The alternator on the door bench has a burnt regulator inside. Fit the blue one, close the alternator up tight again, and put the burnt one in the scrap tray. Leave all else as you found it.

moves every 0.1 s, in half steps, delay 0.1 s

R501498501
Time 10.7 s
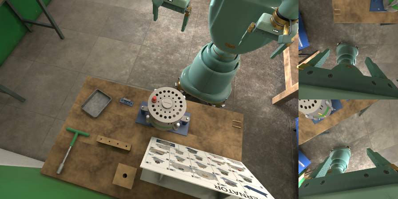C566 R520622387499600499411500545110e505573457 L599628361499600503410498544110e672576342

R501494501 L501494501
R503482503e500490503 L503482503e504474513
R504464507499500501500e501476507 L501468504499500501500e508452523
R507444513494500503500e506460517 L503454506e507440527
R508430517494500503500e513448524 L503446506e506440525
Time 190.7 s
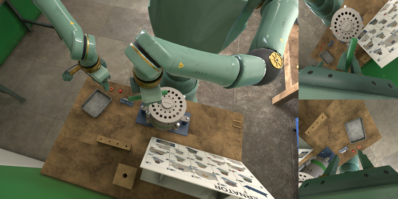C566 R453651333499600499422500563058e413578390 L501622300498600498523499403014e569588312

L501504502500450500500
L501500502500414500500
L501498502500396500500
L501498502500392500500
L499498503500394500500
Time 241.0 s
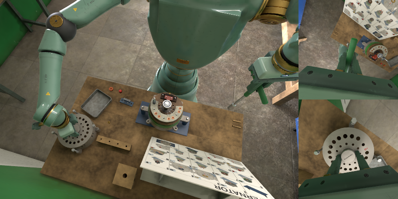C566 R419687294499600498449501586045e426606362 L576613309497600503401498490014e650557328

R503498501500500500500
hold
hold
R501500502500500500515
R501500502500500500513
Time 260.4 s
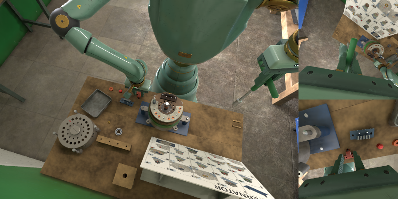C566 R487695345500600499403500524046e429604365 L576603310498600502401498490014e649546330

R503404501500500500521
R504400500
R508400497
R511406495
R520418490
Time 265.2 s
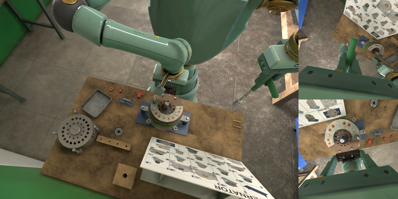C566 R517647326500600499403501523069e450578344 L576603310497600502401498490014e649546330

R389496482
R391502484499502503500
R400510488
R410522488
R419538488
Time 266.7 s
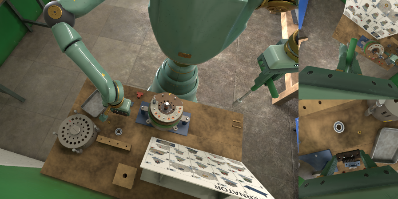C566 R467692318499600500403499524069e427599364 L576603309498600502401498490014e649547330

R497558499
R503532501
R501514502
R501504502
hold
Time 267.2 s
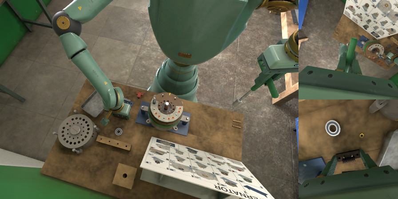C566 R466703318500600499403500524069e430606364 L576603310498600502401498490014e649547330

hold
R501502502
R501500502500500500514
R501500502500500500513
hold
hold
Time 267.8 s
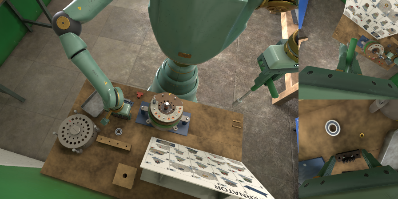C566 R466703318500600499403500524082e430606364 L576603310498600502401498490014e649547330

R501496502
R500482504
R502466511
R508458528500504500500
R514460548500508500500
R519472568500514500500
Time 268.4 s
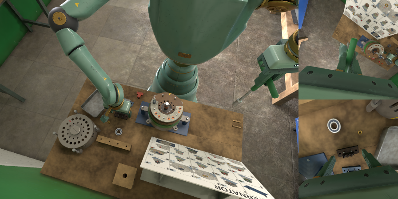C566 R467697320500600499403500525082e427603366 L576603309498600502401498490014e649547330

R522486576500516500500
R520496561502512499500
R514498541502506499500
R507500522
hold
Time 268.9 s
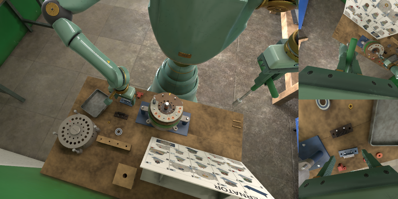C566 R471693336500600499406500535082e422601373 L576603310498600502401498490014e649547330

hold
R500500500500502500500
hold
hold
R503508501
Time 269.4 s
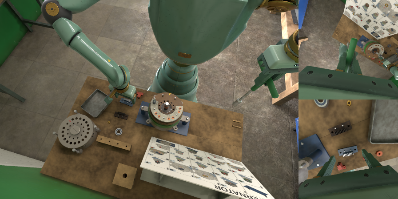C566 R471693336500600499407500536082e422601373 L576603310498600502401498490014e649547330

R504518500
R503526501
R501528502
R501528502
R500524500
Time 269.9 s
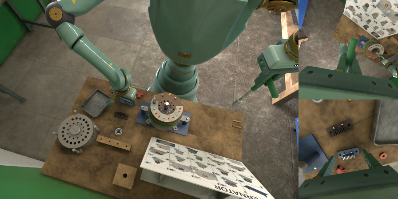C566 R472699336500600499407500536082e423604372 L576603310498600502401498490014e649547330

R501518502
R501510502
hold
hold
R501500502501500502478
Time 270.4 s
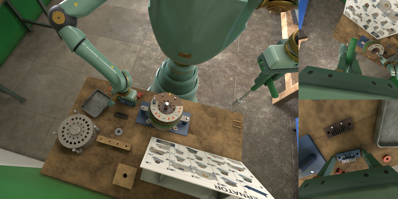C566 R472703336500600499407500536082e424607372 L576603310498600502401498490014e649547330

hold
R500500500500500500500
hold
hold
hold
R500486500
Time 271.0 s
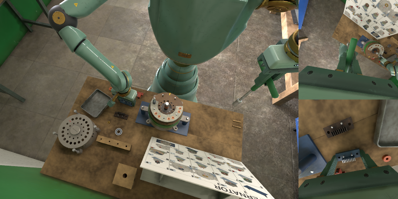C566 R472703337499600499407500536069e424607371 L576603310498600502401498490014e649547330

R502470499
R506438498500498500500
R509410499
R513394499500498500500
R518390498500496500500
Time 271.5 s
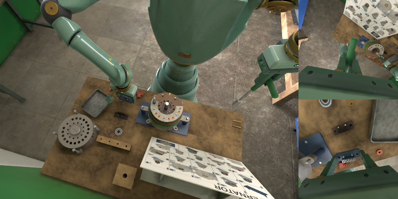C566 R473688336500600499406500535069e422600372 L576603310498600502401498490014e649547330

R518388495501494502500
R521390496503494501500
R527394497
R531402497502496499500
R540412491500496500500
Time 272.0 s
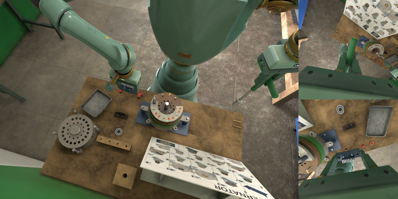C566 R479660335499600499405500531069e420585372 L576603310498600502401498490014e649547330

R551424487500496500500
R570446484500496500500
R588468482500494500500
R601488481
R609500481502496499500
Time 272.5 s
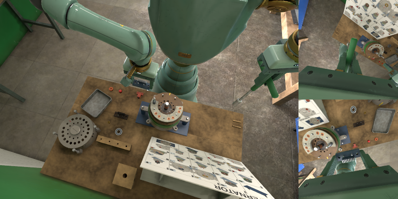C566 R496646331499600499404499527069e429577361 L576603310498600502401498490014e649547330

R611508484501496497500
R606512485499496498500
R578522488
R547530492499498498500
R520530494
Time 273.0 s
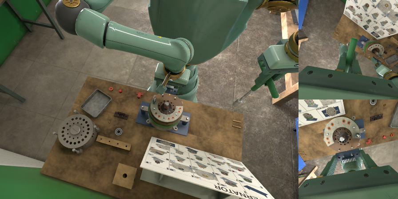C566 R521650327499600500403499525069e451580343 L576603309498600502401498490014e649547330

R504520500
R501510502
hold
hold
hold
hold
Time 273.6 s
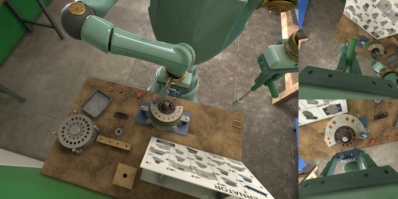C566 R523653327500600500403500524069e453583342 L576603310498600502401498490014e649547330

R498508501
R498518501
R499526503
R500528504
R499524503
R498516501
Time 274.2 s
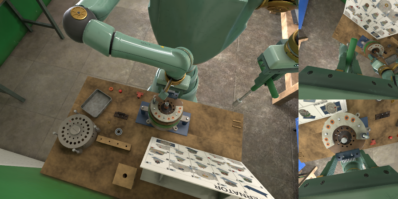C566 R522658327500600500403500524069e454586342 L576603309498600502401498490014e649547330

hold
hold
R501500502
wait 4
R500500500
R500504500
R498506501
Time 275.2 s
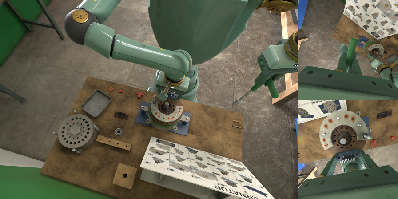C566 R522661327500600500403500524069e454587342 L576603310498600502401498490014e649547330

R498508501
R500510500
R500512500
R500512500
R500510500
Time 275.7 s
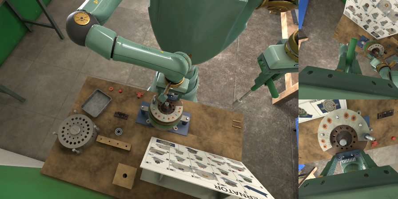C566 R522663327500600500403500524069e454589342 L576603310498600502401498490014e649547330

R500508500
R500508500
R500508500
R500506500
R500504500
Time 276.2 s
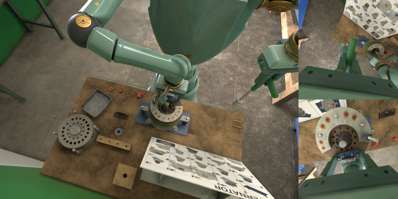C566 R522666327500600500403500524069e454590342 L576603310498600502401498490014e649547330

hold
hold
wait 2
R498502501500500500514
R498502501500500500513
hold
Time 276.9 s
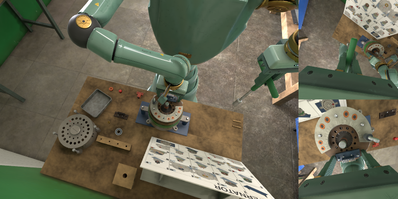C566 R522667327500600500403500524083e454591342 L576603310498600502401498490014e649547330

hold
R500494500
R500484500
R500468500e497488502
R501454502
R499440503500500500460
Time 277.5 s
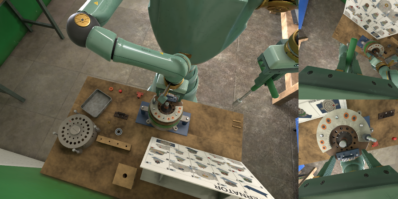C566 R522664327500600500403500524082e454589342 L576603309498600502401498490014e649547330

R494424506500500500460
R471432518500500500460
R437462535498500501486
R410488548
R398498553
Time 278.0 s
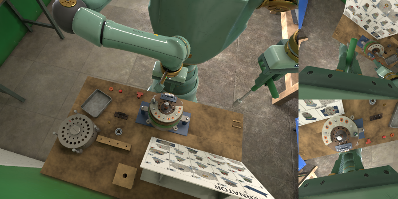C566 R516649331500600499403500524028e446579346 L576603309497600502401498490014e649546330

R400506551
R404516551
R422534542
R449554528
R472566515
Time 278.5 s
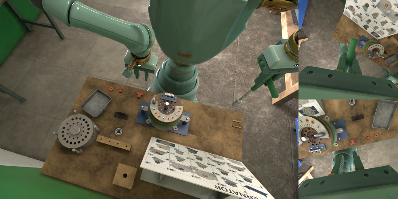C566 R492652343500600498403500524028e425579366 L576603310497600502401498490014e649546330

R485568507
R493564504
R495562503
R498562504
R498560501500500500500
